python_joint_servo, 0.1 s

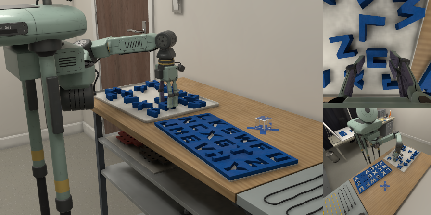R joints -70 101 73 121 71 98 -57, 615 51 36, 0 0 -100, 6 -100 0, 63. Torso joints 541. Base. Camera -225 -1324 517, 49 82 -30, 86 -52 -2
arm.servo_j([-1.221, 1.767, 1.280, 2.105, 1.248, 1.711, -0.993])
arm.gripper.move(0.063)
torso.move(0.541)
base.move(0.000, 0.000, 0.000)

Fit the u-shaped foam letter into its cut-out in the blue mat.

arm.servo_j([-1.219, 1.772, 1.282, 2.108, 1.252, 1.711, -0.997])
arm.gripper.move(0.039)
